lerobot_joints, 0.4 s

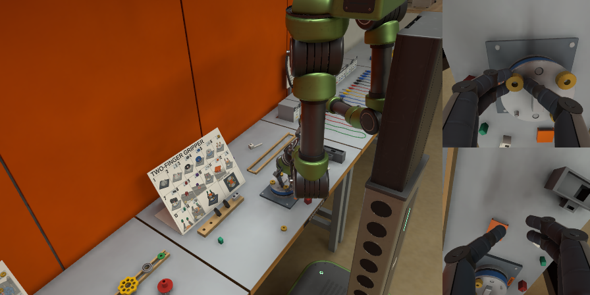R joints 32 -18 102 38 -68 108, 362 -320 921, 0 0 -100, -86 -51 0, 27, tips 0 -23 146, 12 21 146, -12 22 146. L joints -57 -13 89 -37 -55 -115, 305 -21 874, 0 0 -100, 99 -12 0, 15, tips 0 17 146, 12 -14 147, -12 -15 146. Torso joints 844. Base. Camera -292 983 1883, 57 -60 -56, -76 -64 -10
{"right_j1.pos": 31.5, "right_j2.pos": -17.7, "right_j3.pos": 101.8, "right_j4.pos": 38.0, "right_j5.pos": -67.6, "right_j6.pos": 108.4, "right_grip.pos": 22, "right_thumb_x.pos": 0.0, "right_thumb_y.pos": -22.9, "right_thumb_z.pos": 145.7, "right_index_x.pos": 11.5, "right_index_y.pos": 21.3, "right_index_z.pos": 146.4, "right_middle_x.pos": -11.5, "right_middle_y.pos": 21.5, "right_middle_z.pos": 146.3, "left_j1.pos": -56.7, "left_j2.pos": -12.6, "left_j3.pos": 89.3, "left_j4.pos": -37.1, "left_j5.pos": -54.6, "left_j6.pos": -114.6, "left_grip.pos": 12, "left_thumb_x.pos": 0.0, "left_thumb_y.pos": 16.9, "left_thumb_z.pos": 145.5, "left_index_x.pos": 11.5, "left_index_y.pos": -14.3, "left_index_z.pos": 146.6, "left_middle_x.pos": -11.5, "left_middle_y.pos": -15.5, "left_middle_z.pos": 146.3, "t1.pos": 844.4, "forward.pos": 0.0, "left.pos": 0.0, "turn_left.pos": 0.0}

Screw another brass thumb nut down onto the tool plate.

{"right_j1.pos": 31.5, "right_j2.pos": -17.7, "right_j3.pos": 101.8, "right_j4.pos": 38.0, "right_j5.pos": -67.6, "right_j6.pos": 108.4, "right_grip.pos": 21, "right_thumb_x.pos": 0.0, "right_thumb_y.pos": -22.2, "right_thumb_z.pos": 145.6, "right_index_x.pos": 11.5, "right_index_y.pos": 21.1, "right_index_z.pos": 146.7, "right_middle_x.pos": -11.5, "right_middle_y.pos": 21.3, "right_middle_z.pos": 146.2, "left_j1.pos": -59.4, "left_j2.pos": -6.1, "left_j3.pos": 85.0, "left_j4.pos": -40.0, "left_j5.pos": -83.8, "left_j6.pos": -80.4, "left_grip.pos": 18, "left_thumb_x.pos": 0.0, "left_thumb_y.pos": 21.4, "left_thumb_z.pos": 145.0, "left_index_x.pos": 11.5, "left_index_y.pos": -19.8, "left_index_z.pos": 146.0, "left_middle_x.pos": -11.5, "left_middle_y.pos": -20.5, "left_middle_z.pos": 145.7, "t1.pos": 844.4, "forward.pos": 0.0, "left.pos": 0.1, "turn_left.pos": 0.0}
